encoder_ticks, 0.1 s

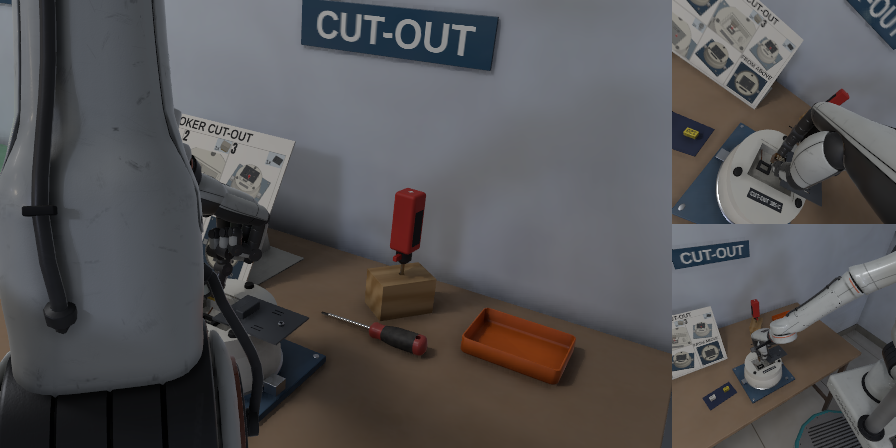R joints -62 15 123 -72 35 92, 386 437 148, 0 1 -100, 97 24 0, 0, tips 22 51 176, 23 80 178, 9 64 89, -14 60 80, -31 59 73. Torso joints 565. Base. Camera -40 -254 590, 64 66 -39, 73 -68 5
1341,2216,3451,1231,2447,3098,0,22,51,176,23,80,178,9,64,89,-14,60,80,-31,59,73,565,0,0,2048

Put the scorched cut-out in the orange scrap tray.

1414,2173,3452,1306,2400,2951,0,23,69,170,26,63,171,9,64,89,-14,61,80,-30,59,73,565,0,0,2048
